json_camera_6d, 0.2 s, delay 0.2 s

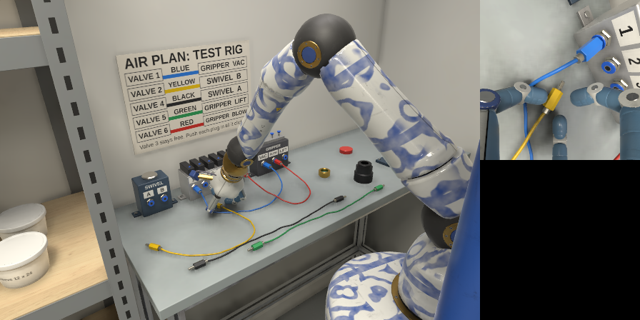R -63 119 988, -27 56 78, 49 -62 61, 32, tips 0 -25 134, 20 10 132, -21 12 133. Base. Camera 532, -5 -91 -41
{"arm": {"position": [-0.063, 0.119, 0.988], "rotation": [-0.828, -0.551, 0.102, 0.489, -0.620, 0.614], "gripper": 0.032, "thumb": [0.000, -0.025, 0.134], "index": [0.020, 0.010, 0.132], "middle": [-0.021, 0.012, 0.133]}, "base": [0.000, 0.000, 0.000]}

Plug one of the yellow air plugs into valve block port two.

{"arm": {"position": [-0.048, 0.085, 0.943], "rotation": [-0.828, -0.552, 0.101, 0.488, -0.620, 0.614], "gripper": 0.032, "thumb": [0.000, -0.024, 0.133], "index": [0.021, 0.011, 0.132], "middle": [-0.021, 0.012, 0.133]}, "base": [0.000, 0.000, 0.000]}
